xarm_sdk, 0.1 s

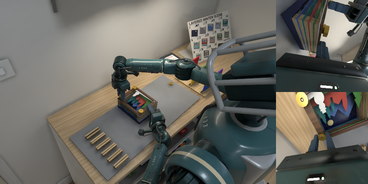R 606 -31 899, 0 0 -100, -97 23 0, 24. L 444 -74 895, 85 -52 -5, 4 -3 100, 0. Base. Camera 9 515 1694, 48 -55 -69, -73 -68 3
right.set_servo_cartesian([605.8, -30.6, 898.6, -180.0, 0.1, -103.4])
right.set_gripper_position(186)
left.set_servo_cartesian([444.0, -74.3, 894.5, 93.0, -0.1, 58.7])
left.set_gripper_position(0)
base.move(0.0, 0.0, 0.0)

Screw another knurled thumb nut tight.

right.set_servo_cartesian([605.7, -30.5, 897.6, -180.0, 0.1, -129.9])
right.set_gripper_position(164)
left.set_servo_cartesian([444.1, -73.6, 887.9, 94.2, -0.1, 58.8])
left.set_gripper_position(4)
